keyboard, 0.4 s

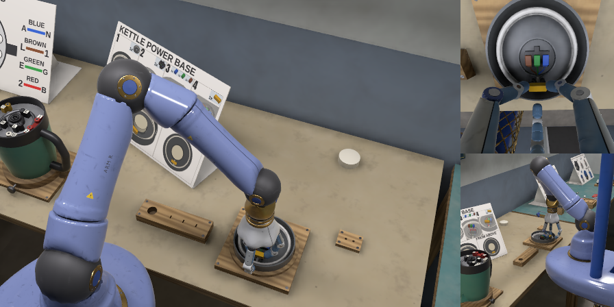R 71 1059 640, 0 100 0, 60 0 -80, 38, tips 0 -24 147, 22 12 147, -28 17 147. Base. Camera 1117, 1 74 67, 100 -1 0

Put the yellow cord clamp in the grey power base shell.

> f3 x15
